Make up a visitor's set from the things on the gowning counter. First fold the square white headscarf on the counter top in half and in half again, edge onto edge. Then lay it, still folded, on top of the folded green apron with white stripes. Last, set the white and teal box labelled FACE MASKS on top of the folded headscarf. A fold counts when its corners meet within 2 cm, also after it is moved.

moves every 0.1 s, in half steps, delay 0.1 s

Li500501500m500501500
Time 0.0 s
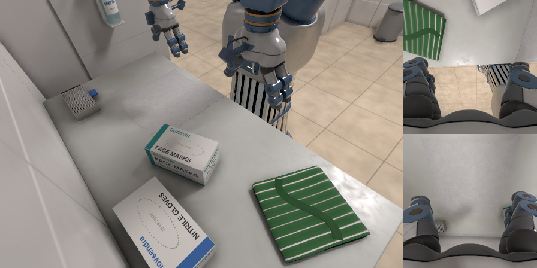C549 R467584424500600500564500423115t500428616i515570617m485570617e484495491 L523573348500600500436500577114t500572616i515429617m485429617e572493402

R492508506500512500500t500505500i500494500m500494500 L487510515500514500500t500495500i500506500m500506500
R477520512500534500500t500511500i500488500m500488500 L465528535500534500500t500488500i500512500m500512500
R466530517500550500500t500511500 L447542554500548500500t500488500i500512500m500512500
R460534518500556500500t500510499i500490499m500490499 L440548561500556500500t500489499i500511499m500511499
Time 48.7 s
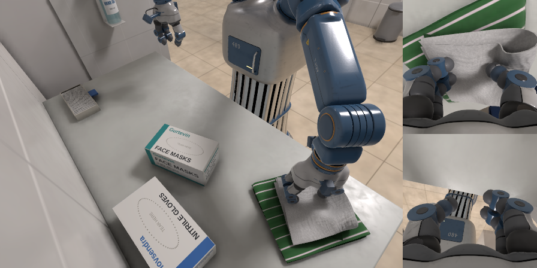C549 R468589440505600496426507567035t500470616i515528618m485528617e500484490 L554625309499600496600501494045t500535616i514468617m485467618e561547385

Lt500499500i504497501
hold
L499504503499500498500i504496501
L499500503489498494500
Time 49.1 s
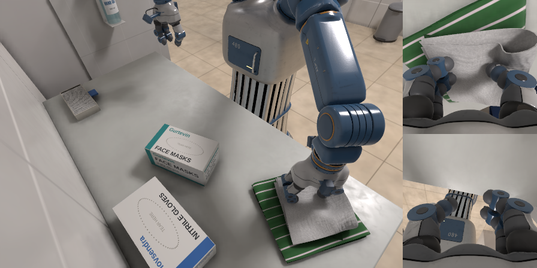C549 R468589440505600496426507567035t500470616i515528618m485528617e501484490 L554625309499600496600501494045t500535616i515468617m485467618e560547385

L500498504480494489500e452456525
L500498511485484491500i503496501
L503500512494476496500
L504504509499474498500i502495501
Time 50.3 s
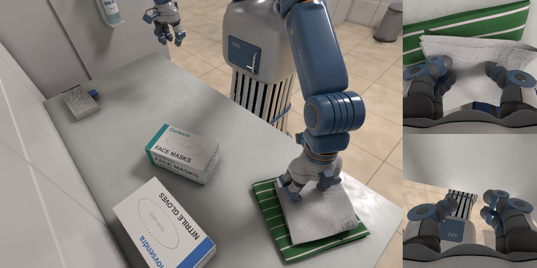C549 R468589440505600496426507567035t500470616i515528618m485528617e500484490 L555625311506599487599496514046t500535616i516466617m485467618e552540390

Lt500511502
Lt500507501
Lt500507501
Lt500508501
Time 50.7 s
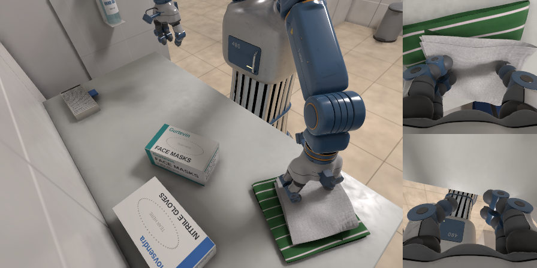C549 R468589440505600496426507567035t500470616i515528618m485528617e500484490 L555624311506599487599496514062t500552618i516467618m485467618e552540390

Lt500508500
Lt500508499
Lt500509498
Lt500508498
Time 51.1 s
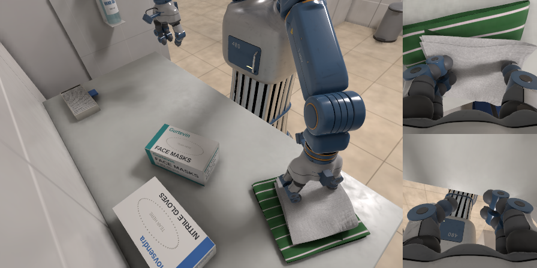C549 R468589440505600496426507567035t500470616i515528618m485528617e500484490 L555624311506599487599496514071t500560619i516467618m485467618e552540390

Lt500507498
L499502503t500507498
L499488503t500506498
L498470501t500506497i501496501
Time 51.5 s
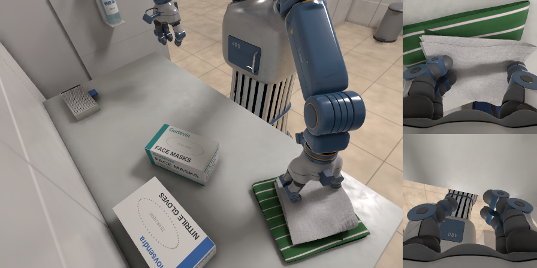C549 R468589440505600496426507567035t500470616i515528618m485528617e500484490 L555624312506599487599496514079t500569617i516467618m485467618e552540390

L499450503
L497440508500498500500t500503498
L490440513504488505500
L486446519508474508500
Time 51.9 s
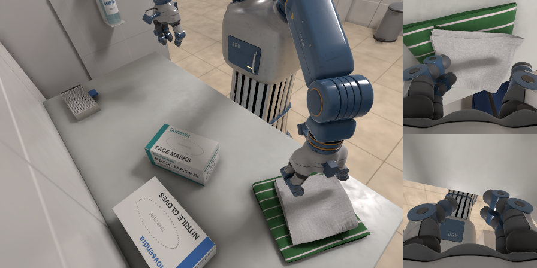C549 R468589440505600496426507567035t500470616i515528618m485528617e500484490 L554615312506599487599496515087t500574614i517463619m485467618e550533392

L482448523509470511500
L482452523509470511500
L489470516505482507500
hold
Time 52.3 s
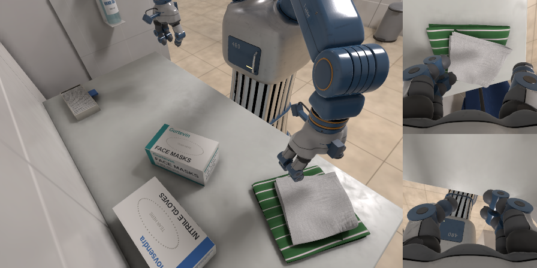C549 R468589440505600496426507567035t500470616i515528618m485528617e500484490 L550604317501600494594501535088t500575613i517463619m485467618e550526394

hold
L500500500
L495498502501498502500t500495502i499484499m500483500
L472494510504490505500t500487503i498477499m500473500
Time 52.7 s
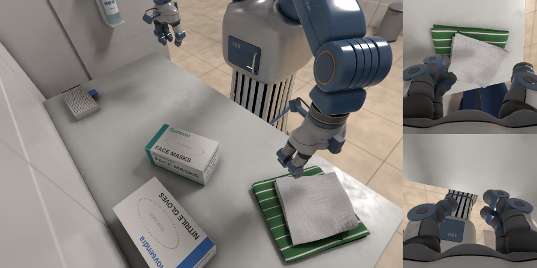C549 R468589440505600496426507567035t500470616i515528618m485528617e500484490 L550603317501600494593502537088t500575613i517463619m485467618e549525394

L445492520508482508500t500492502i499477499m500471500
L424490527509476511500t500500501i499478499m500475500
L411490530513472514500
L404488531514470516500
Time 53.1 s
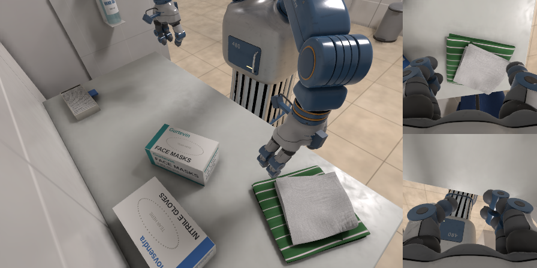C549 R468589440505600496426507567035t500470616i515528618m485528617e500484490 L539601321495600499587505548104t500567616i515441619m485440619e547526396

L407486532514468516500i500494499m500495499
L407486532513468514500t500501500
L405488533511470515500
L405488533512470517500
